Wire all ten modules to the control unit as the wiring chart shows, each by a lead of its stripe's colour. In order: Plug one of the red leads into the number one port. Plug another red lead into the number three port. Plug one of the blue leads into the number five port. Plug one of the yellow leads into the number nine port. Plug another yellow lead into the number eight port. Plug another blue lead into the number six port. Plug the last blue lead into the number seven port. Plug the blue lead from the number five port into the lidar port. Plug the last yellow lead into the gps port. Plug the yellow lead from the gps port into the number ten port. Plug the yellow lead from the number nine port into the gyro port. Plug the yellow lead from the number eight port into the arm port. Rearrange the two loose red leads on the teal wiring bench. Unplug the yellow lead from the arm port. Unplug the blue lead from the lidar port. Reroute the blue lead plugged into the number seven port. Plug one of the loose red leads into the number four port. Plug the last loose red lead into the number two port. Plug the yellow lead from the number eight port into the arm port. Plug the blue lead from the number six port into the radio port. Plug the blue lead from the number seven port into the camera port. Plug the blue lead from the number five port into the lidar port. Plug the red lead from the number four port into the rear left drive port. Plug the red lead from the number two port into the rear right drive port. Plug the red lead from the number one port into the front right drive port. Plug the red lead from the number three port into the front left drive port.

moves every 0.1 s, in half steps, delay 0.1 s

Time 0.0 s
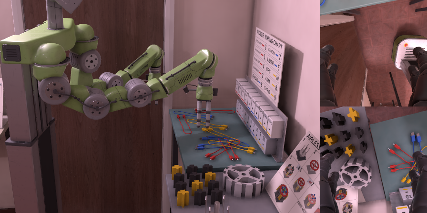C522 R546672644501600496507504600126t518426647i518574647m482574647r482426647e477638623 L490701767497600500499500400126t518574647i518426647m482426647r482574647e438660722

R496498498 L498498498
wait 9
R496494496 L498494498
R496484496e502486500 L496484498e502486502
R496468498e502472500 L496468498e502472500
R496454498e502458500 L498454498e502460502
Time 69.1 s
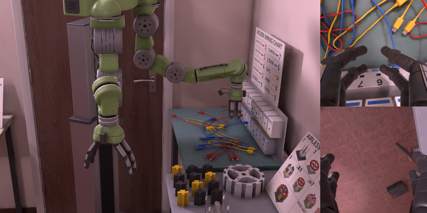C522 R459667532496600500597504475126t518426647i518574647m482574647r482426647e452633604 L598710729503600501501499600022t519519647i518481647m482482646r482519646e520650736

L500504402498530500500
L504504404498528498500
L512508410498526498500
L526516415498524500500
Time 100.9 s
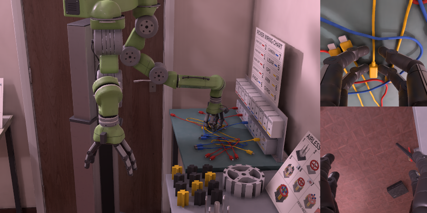C522 R459667532496600500597504475126t518426647i518574647m482574647r482426647e452633604 L568734745498600503430501428012t518514646i518486646m482485647r482515647e497653743

Lt500495500i500504500r500500499
L500500498t500495500i500504500r500500499
L502498496t500495500i500504500
L506494494t500495500i500504500r500500501
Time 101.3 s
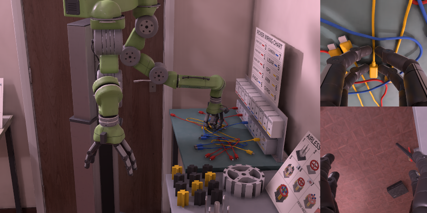C522 R459667532496600500597504475126t518426647i518574647m482574647r482426647e452633604 L569734744498600503430501428001t518507646i518490646m482485647r482516646e498653743

L508492492t500495500i500504500r500500501
L508488492t500495500i500505500
L508482492t500495500i500506500
L508476492i500507499r500500499
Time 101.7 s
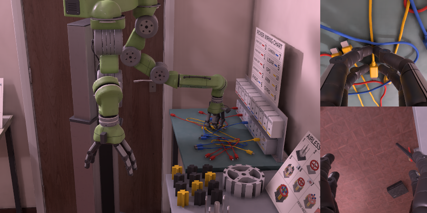C522 R459666532496600500597504475126t518426647i518574647m482574647r482426647e452633604 L570733743498600503431501428000t518504648i518492648m482485647r482516647e499653742

L506474494i500508499
L502476498t500486492i500520489m500518492r500481492
L500480500t500475484i500534477m500533482r500466482
Lt500468477i500543465m500542471r500457472
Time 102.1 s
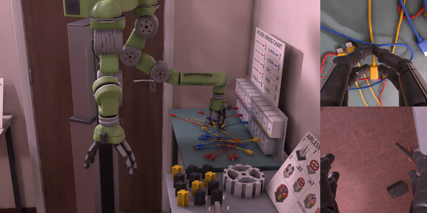C522 R459667532496600500597504475126t518426647i518574647m482574647r482426647e452633604 L571727741498600503430501428000t518501647i518494648m482487646r482513646e499651742

L500496502t500470478i500542466
Lm500541472
Lt500471479
hold
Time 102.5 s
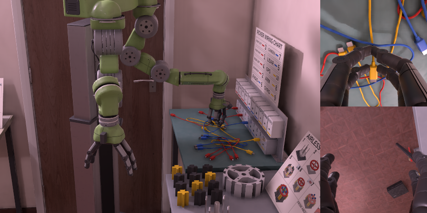C522 R459667532496600500597504475126t518426647i518574647m482574647r482426647e452633604 L571727741498600503430501428000t518500646i518494648m482487646r482512646e500650742

hold
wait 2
Lt500473481i500541468m500540474r500461475
L500498502500502500500t500485490i500528482m500529485r500472486
L500498500500508500500t500502498i500506495m500511497r500489497
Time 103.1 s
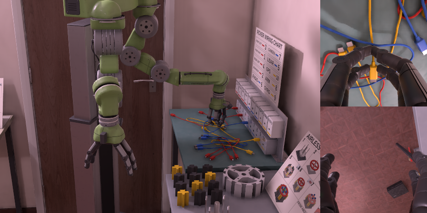C522 R459667532496600500597504475126t518426647i518574647m482574647r482426647e452633604 L571727741498600503430501428000t518500646i518494648m482487646r482513646e500650742

L502498500500512500500t500511501i500495499m500501501r500499501
L502498498500514500500i500494500
L502496498498518500500m500503499r500497500
L504496498498524500500t500503500r500496499
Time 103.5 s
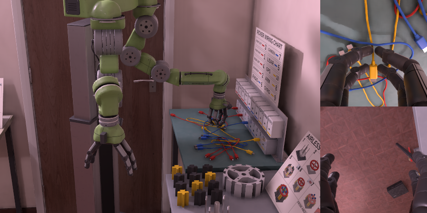C522 R459667532496600500597504475126t518426647i518574647m482574647r482426647e452633604 L572726741498600503424500435003t518510647i518490646m482485648r482515648e500651742

L506496498500528500500m500505498
L506496498500530500500m500505498r500495498
L506494498500534500500m500506498r500494498
L506494496500536500500
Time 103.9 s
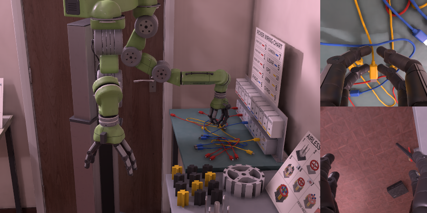C522 R459667532496600500597504475126t518426647i518574647m482574647r482426647e452633604 L573725741499600503411500455007t518512646i518489647m482486647r482514648e501651742

L508494494500538500500m500506498r500493498
L508494496500538500500m500507497
L506494496500538500500r500493497
L506494496498538500500m500508497r500492497
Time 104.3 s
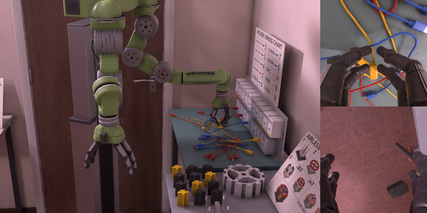C522 R459667532496600500597504475126t518426647i518574647m482574647r482426647e452633604 L575724741499600504402500482007t518512646i518489647m482486647r482514648e503651741

L508492496498538500500
L508492496500538500500m500509497r500491497
L508494494500538500500
L508496494500538500500r500491496
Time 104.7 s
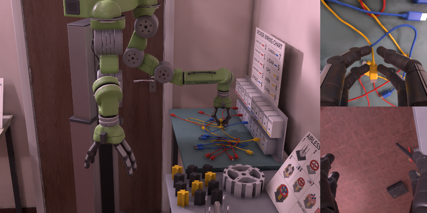C522 R459666532496600500597504475126t518426647i518574647m482574647r482426647e452633604 L578723741500600503400500510007t518512646i518489647m482486647r482514647e505651741

L508494494500538500500m500510497r500490496
L508494492500538500500
L510494490498538498500m500511496r500490496
L510496488498538498500
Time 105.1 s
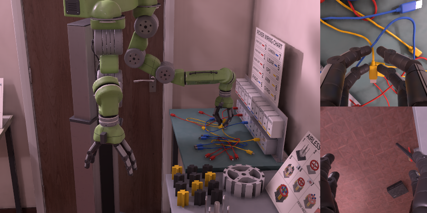C522 R459667532496600500597504475126t518426647i518574647m482574647r482426647e452633604 L581722739502600503407500538007t518512646i518489647m482486647r482513647e506652740

L510498486500538500500m500512496r500489496
L510498484500538500500
L510498482500538500500m500513495
L510498482500538500500r500488496
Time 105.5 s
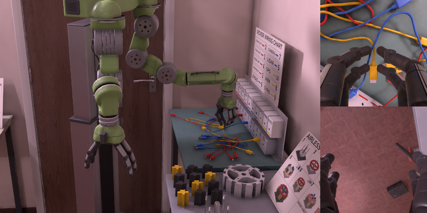C522 R459667532496600500597504475126t518426647i518574647m482574647r482426647e452633604 L584722736502600503422500562007t518512646i518489647m482486648r482514647e509652739

L512496482500538500500
L510498482498538500500m500513494r500487495
L510498484498538500500m500514494
L512498482500536500500
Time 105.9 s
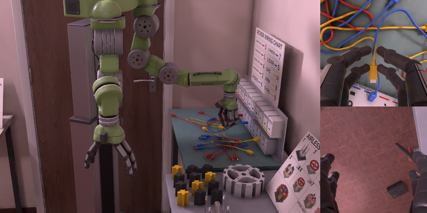C522 R459667532496600500597504475126t518426647i518574647m482574647r482426647e452633604 L588721732503600501442500582007t518512646i518489647m482487647r482514647e512652738

L512498480500536500500r500486494
L513498472500538500500m500514494
L513498464500538500500m500515494
L517498452498534500500r500485494
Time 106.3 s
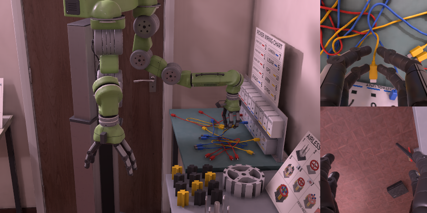C522 R459666532496600500597504475126t518426647i518574647m482574647r482426647e452633604 L592721727503600501463500593007t518512646i518489647m482487647r482514647e514652737

L517502444498526502500
L517504444500518502500
L517506450500512502500m500516493
L519508462498508502500r500484493
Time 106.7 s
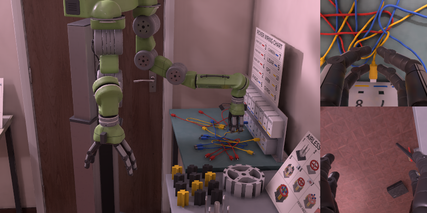C522 R459667532496600500597504475126t518426647i518574647m482574647r482426647e452633604 L597722714501600501481499598007t518512646i518489647m482487647r482514647e522650731

L522508476498506500500
L520508490m500517493r500483493
L518508500
L516508504
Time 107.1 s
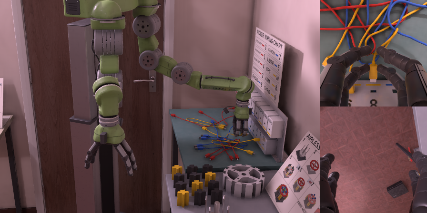C522 R459667532496600500597504475126t518426647i518574647m482574647r482426647e452633604 L601724710500600501484499599007t518512646i518489647m482487647r482513647e528648728

L514506504m500518492r500483493
L510504504r500482493
L508504502
L506502502
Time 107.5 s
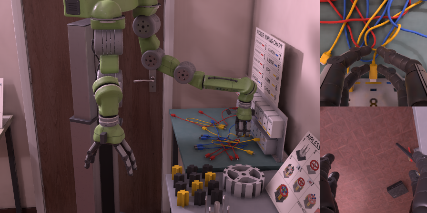C522 R459667532496600500597504475126t518426647i518574647m482574647r482426647e452633604 L604725710501600500484500599007t518512646i518489647m482487647r482513647e530648728

Lm500519492r500481492
L500500504
Lm500519491
hold
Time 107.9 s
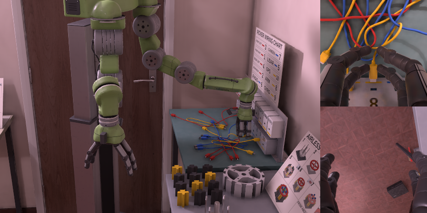C522 R459667532496600500597504475126t518426647i518574647m482574647r482426647e452633604 L605726711501600500484500599007t518512646i518489647m482487647r482513647e531647728

Lm500520491
Lr500480491
L506500502500498500500
L514500502m500520491
L518498504500498500500r500479491
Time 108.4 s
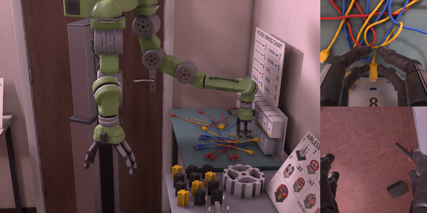C522 R459667532496600500597504475126t518426647i518574647m482574647r482426647e452633604 L606726710501600501483500599007t518512646i518489647m482487647r482513647e533647728

L516498504500498500500m500521491
L510498504m500521490
Lr500479490
hold
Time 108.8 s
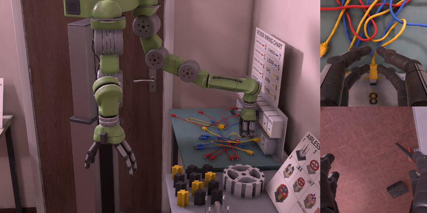C522 R460667532496600500597504475126t518426647i518574647m482574647r482426647e452633604 L609726711500600501482499598007t518512646i518489647m482487647r482513647e535645727

Lm500522490r500478490
hold
hold
hold
L500500502m500523489r500477489
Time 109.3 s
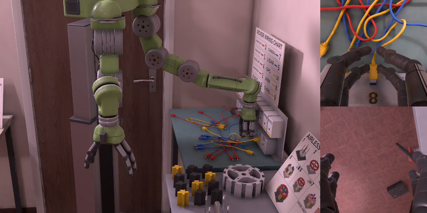C522 R459667532496600500597504475126t518426647i518574647m482574647r482426647e452633604 L608726711501600501482499598007t518512646i518489647m482487647r482513647e535645727

L500500502
L502500502
L502500502
L504500504m500524489
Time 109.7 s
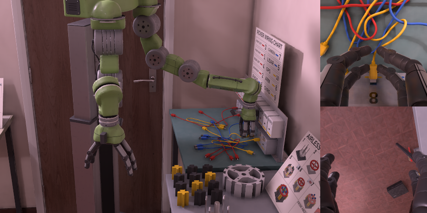C522 R459667532496600500597504475126t518426647i518574647m482574647r482426647e452633604 L609726711501600501482500598007t518512646i518489647m482487647r482513647e535645727

L504500504r500476489
L506498504m500524488
L506498502
L504498502m500525488r500476488
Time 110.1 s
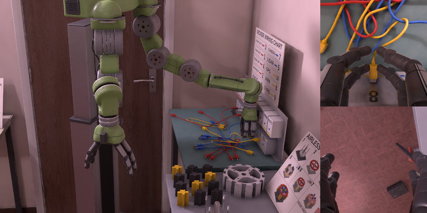C522 R459667532496600500597504475126t518426647i518574647m482574647r482426647e452633604 L610726711500600501482499598007t518512646i518489647m482487647r482513647e537644727

L504494502498498498500
L502492502498498496500r500475488
L502492502500500496500
L502494502m500525487
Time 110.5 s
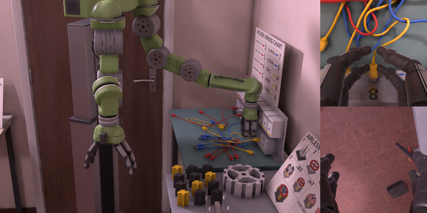C522 R459667532496600500597504475126t518426647i518574647m482574647r482426647e452633604 L611726711502600500481500598007t518512646i518489647m482487647r482513647e537645727

L504494502500500498500m500526487
hold
Lr500474487
hold
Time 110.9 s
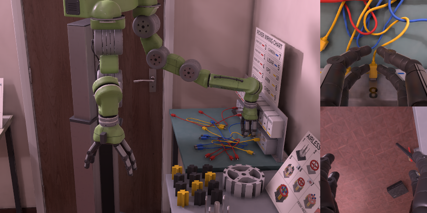C522 R459667532496600500597504475126t518426647i518574647m482574647r482426647e452633604 L611725711502600501482500598007t518512646i518489647m482487647r482513647e537644727

hold
L504496502m500527486
L506494502
L508494502
L510496504r500473487
L510496504500500496500r500473486
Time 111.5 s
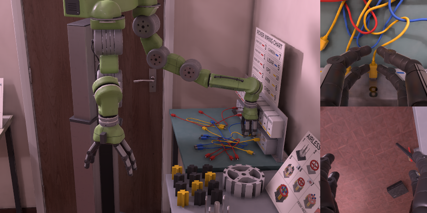C522 R459667532496600500597504475126t518426647i518574647m482574647r482426647e452633604 L611725711502600501482500598007t518512646i518489647m482487647r482513647e537644727

L512494502m500528486
L514494502
L514494504m500528485r500473486
L514496504
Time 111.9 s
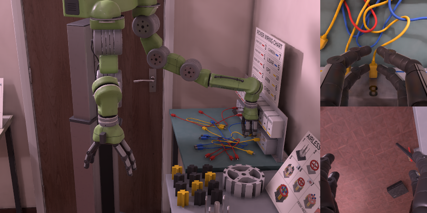C522 R459667532496600500597504475126t518426647i518574647m482574647r482426647e452633604 L612725711503600501482500598007t518512646i518489647m482487647r482513647e538644727

L512496502
Lm500529485r500472486
hold
hold
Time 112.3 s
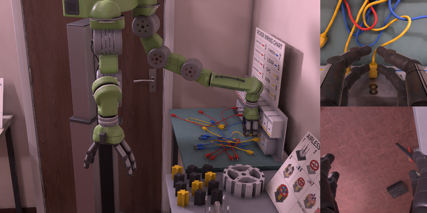C522 R459667532496600500597504475126t518426647i518574647m482574647r482426647e452633604 L613725711503600501482500598007t518512646i518489647m482487647r482513647e539643727

Lr500472485
hold
L508494504m500529484
L504494502m500530484r500471485
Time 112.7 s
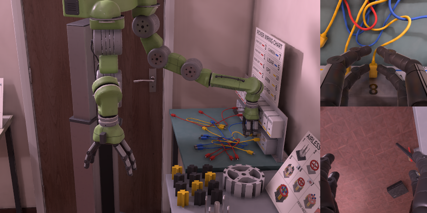C522 R459667532496600500597504475126t518426647i518574647m482574647r482426647e452633604 L613725711503600501482500598007t518512646i518489647m482487647r482513647e539643727

L502496502
L500496502
L498496502
L496496502
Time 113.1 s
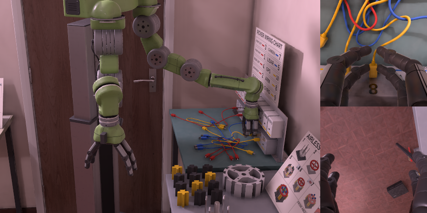C522 R460667532496600500597504475126t518426647i518574647m482574647r482426647e452633604 L613725711503600501482500598007t518512646i518489647m482487647r482513647e537644727

Lr500471484
L496498502m500531483
Lr500470484
hold
L496498502t501500501
hold
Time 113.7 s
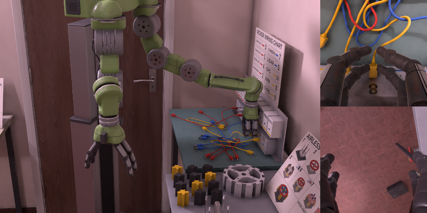C522 R460667532496600500597504475126t518426647i518574647m482574647r482426647e452633604 L613725711503600501482500598006t519511647i518489647m482487647r482513647e537644727

Lt501503501i500497500m500529484r500473485
Lt500510500i500492500m500523485r500478486
Lt500511500m500522486r500479486
Lt500510500m500521486r500480487
Lm500519488r500481488
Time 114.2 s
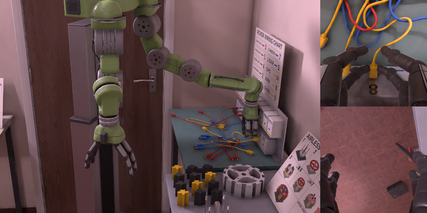C522 R460667532496600500597504475126t518426647i518574647m482574647r482426647e452633604 L612725711503600501482500598023t519521647i518482647m482487645r482514645e537644727

Lm500518489r500482490
Lm500517490r500483491
Lt499500500m500516492r500484492
Lt499499500m500515493r500485493
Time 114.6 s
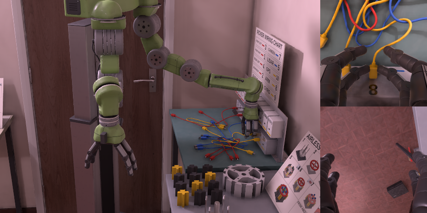C522 R460666532496600500597504475126t518426647i518574647m482574647r482426647e452633604 L612725711503600501482500598026t519524647i518481647m482487644r482513644e537644727

L496494502t499498500m500514494r500486494
Lt500498500m500513494r500487494
L494492502t500498500m500512495r500488495
L494490500t500498500m500511496r500489496
L492486500m500510496r500491496
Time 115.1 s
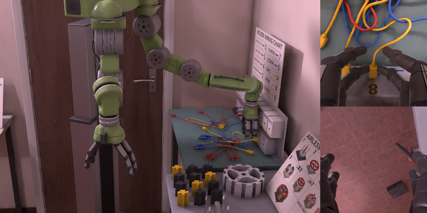C522 R460667532496600500597504475126t518426647i518574647m482574647r482426647e452633604 L612724711503600501482500598024t518521647i518481647m482486644r482514644e536644727

L490482500t500498500m500509497r500491497
Re502498498 L484476500m500508497r500492497e490508502
L476470500m500507498r500493498
L464460499m500492503r500506502
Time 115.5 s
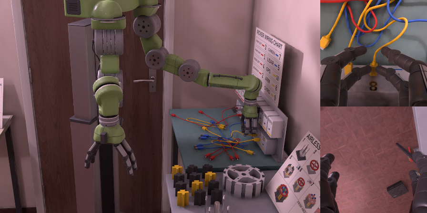C522 R459667532496600500597504475126t518426647i518574647m482574647r482426647e452633604 L610720711504600501482500598022t518519647i518481647m482493642r482508642e533646728

L456452499500496502500t500501500m500489504r500511504
L452456501500486502500m500489504r500511504
L456466505500474502500
L466480507500468502500
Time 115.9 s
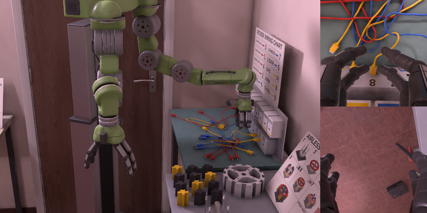C522 R459667532496600500597504475126t518426647i518574647m482574647r482426647e452633604 L601711710504600501475500597023t518520647i518481647m482483646r482517646e524646729

L476492508498464502500
L482502510498462502500
L484504512500460502500
L484502512500462502500
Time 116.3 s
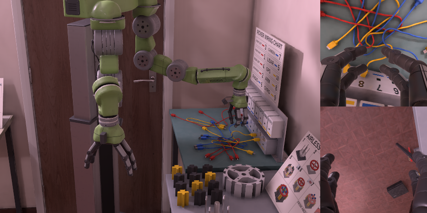C522 R459667532496600500597504475126t518426647i518574647m482574647r482426647e452633604 L595710712503600501453501589023t518520647i518481647m482481647r482519647e521646730

L486500510500462500500
L484502510500462500500
L484502510500462500500
L484502510500462500500
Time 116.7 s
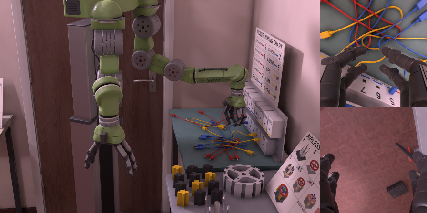C522 R459667532496600500597504475126t518426647i518574647m482574647r482426647e452633604 L590711714503600502428500569023t518520647i518481647m482481647r482519647e517645732

L486502510500462500500
L486502510500462500500
L484502510500462500500
L486500510500462500500
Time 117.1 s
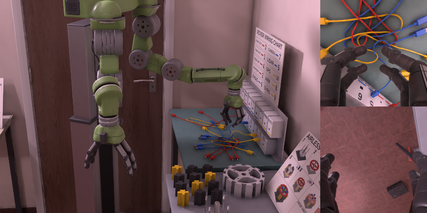C522 R459667532496600500597504475126t518426647i518574647m482574647r482426647e452633604 L586711715502600503411500546023t518520647i518481647m482481647r482519647e514645733

L486502510500462500500
L486502510500462500500
L484502510500462500500
L484502512498462500500
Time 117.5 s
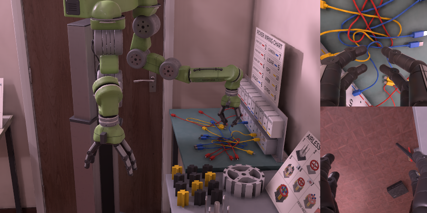C522 R459667532496600500597504475126t518426647i518574647m482574647r482426647e452633604 L583712715501600504402501519023t518520647i518481647m482481647r482519647e511644734

L486502512498462500500
L486502510500462500500
L484502510500464500500
L484502510500464500500
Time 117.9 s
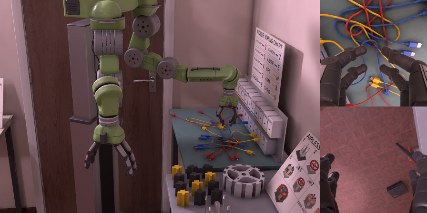C522 R459667532496600500597504475126t518426647i518574647m482574647r482426647e452633604 L579712716500600503400501491023t518520647i518481647m482481647r482519647e508644735

L484502510500462500500
L484502510500462502500
L484500510500462500500
L484502510500462500500
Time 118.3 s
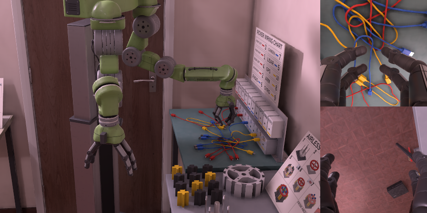C522 R459667532496600500597504475126t518426647i518574647m482574647r482426647e452633604 L576713717499600503407500464023t518520647i518481647m482481647r482519647e505643736

L486502510500462500500
L486502510500462500500
L484502510500462500500
L484502510500462500500
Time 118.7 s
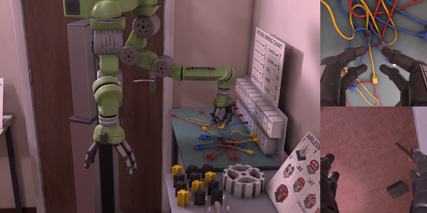C522 R459667532496600500597504475126t518426647i518574647m482574647r482426647e452633604 L573713717499600503420501440023t518520647i518481647m482481647r482519647e502642737

L486502510500462500500
L486502510500462500500
L486502510500462500500
L484502510500462500500
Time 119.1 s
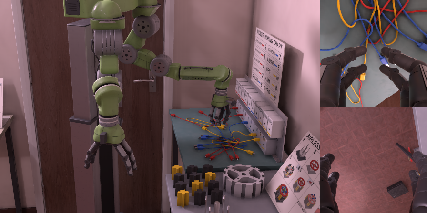C522 R459667532496600500597504475126t518426647i518574647m482574647r482426647e452633604 L570714717498600503441501420023t518520647i518481647m482481647r482519647e500641738

L486500510500462500500
L484502510500462500500
L484502510498464500500
L484504510498462500500
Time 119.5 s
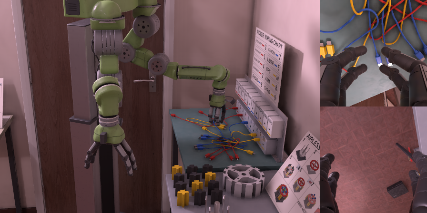C522 R459667532496600500597504475126t518426647i518574647m482574647r482426647e452633604 L568714718497600502465501406023t518520647i518481647m482481647r482519647e497640739

L486506508500462500500
L486516510500464500500
L486526510500470500500
L490532508500480500500
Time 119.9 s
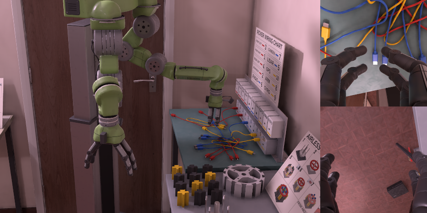C522 R459667532496600500597504475126t518426647i518574647m482574647r482426647e452633604 L566717719497600501492500400023t518520647i518481647m482481647r482519647e494641739

L496534504
L498530502500498500500
L500524502
L500518502
